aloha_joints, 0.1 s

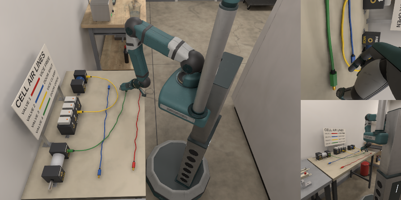R joints 1 70 125 -70 -59, 507 -27 44, 46 -52 -72, 74 67 -1, 26, tips 15 18 124, 15 75 125, 7 44 74. Torso joints 853. Base. Camera -170 784 1107, 33 -57 -75, -86 -52 1
[0.013, 1.218, 2.187, -1.216, -1.025, 0.28, 0.015, 0.018, 0.124, 0.015, 0.075, 0.125, 0.007, 0.044, 0.074, 0.853, 0.000, 0.000, 0.000]

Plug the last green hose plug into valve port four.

[0.014, 1.249, 2.162, -1.220, -1.024, 0.23, 0.015, 0.023, 0.124, 0.015, 0.070, 0.125, 0.007, 0.044, 0.074, 0.852, 0.000, 0.000, 0.000]
